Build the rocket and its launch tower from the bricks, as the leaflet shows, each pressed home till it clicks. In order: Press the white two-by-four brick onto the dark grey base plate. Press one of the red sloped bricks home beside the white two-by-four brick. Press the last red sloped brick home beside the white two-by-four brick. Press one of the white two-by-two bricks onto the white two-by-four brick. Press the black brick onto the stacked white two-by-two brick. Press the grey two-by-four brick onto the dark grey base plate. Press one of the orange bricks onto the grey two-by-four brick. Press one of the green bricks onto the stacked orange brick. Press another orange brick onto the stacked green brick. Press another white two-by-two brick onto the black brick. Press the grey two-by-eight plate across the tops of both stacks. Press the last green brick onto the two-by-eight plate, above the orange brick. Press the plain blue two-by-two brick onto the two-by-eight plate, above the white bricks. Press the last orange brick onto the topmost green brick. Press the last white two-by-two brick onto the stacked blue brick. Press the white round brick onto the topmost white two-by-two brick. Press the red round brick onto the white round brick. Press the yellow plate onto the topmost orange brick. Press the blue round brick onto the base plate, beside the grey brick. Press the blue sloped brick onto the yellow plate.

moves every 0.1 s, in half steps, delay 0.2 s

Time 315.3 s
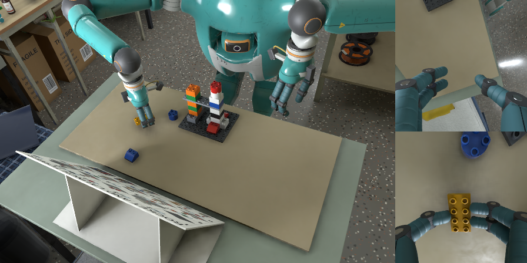C548 R435689432500600500542500409026t500477629i512520630m488520630e389620490 L540645396500600500579500561043t500531645i512471647m488471647e612598414

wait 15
R502488500
R504476501500502500500
R504466501500510500500
R506460501502520500500
R516456500502524500500
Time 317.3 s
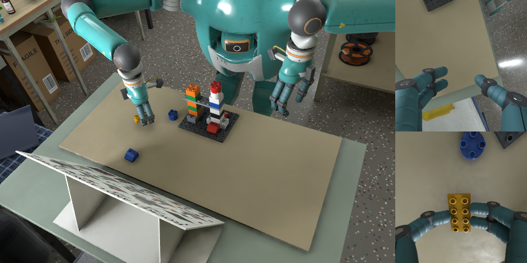C548 R435686432500600500541500409026t500477629i512520630m488520630e389619490 L540645396500600500579500561043t500531645i512471647m488471647e612598414

R525458503502526500500
R531460502502526500500
R534460502504526500500e514476480
R534462502504526500500
R534464502502526500500
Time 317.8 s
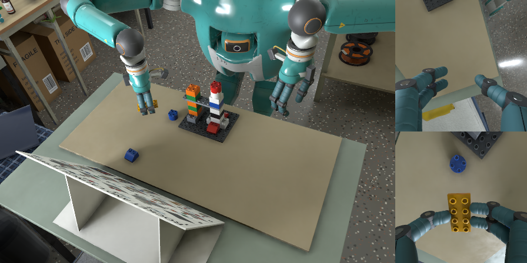C548 R441674433500600502518502402026t500477629i512520630m488520630e391614488 L540645396500600500579500561043t500531645i512471647m488471647e612598414

R535466504502526500500
R535462504502526500500
R535462504502526500500
R535462504504526500500
R537466504504528500500
